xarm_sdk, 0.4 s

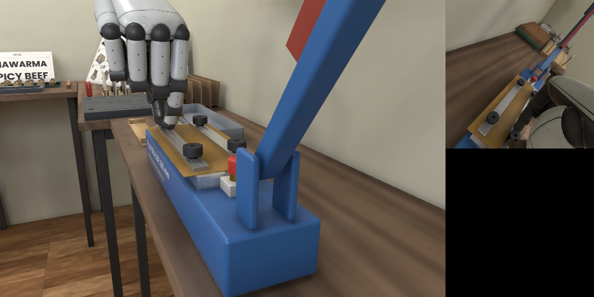R 519 -25 103, 1 0 -100, 13 -99 0, 5, tips 23 49 177, 23 86 178, 9 64 89, -15 61 79, -31 60 72. Base. Camera 411 -507 205, 37 88 -31, 92 -39 0
arm.set_servo_cartesian([518.8, -25.4, 103.4, -179.9, -0.9, 7.4])
arm.set_gripper_position(31)
arm.move_thumb(22.7, 48.8, 177.2)
arm.move_index(22.6, 86.1, 177.8)
arm.move_middle(9.5, 64.1, 89.1)
arm.move_ring(-14.7, 61.2, 79.4)
arm.move_little(-31.3, 59.7, 72.0)
base.move(0.0, 0.0, 0.0)

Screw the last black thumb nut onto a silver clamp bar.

arm.set_servo_cartesian([519.5, -25.6, 101.4, -180.0, -0.2, -10.4])
arm.set_gripper_position(0)
arm.move_thumb(23.1, 59.2, 174.4)
arm.move_index(23.8, 76.2, 174.9)
arm.move_middle(9.3, 63.3, 89.9)
arm.move_ring(-14.6, 60.9, 79.6)
arm.move_little(-30.4, 59.3, 72.4)
base.move(0.0, -0.1, 0.0)
